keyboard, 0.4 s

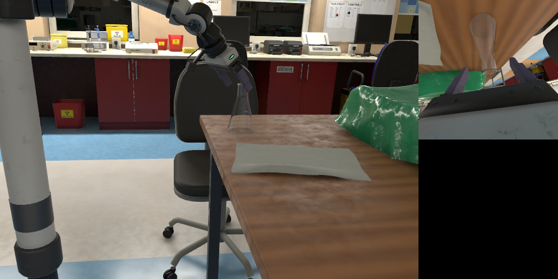R 87 160 1039, 52 79 32, -53 0 85, 90. Camera 305, 1 30 95, 100 -3 0

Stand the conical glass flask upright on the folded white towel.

> d21 f31 w14
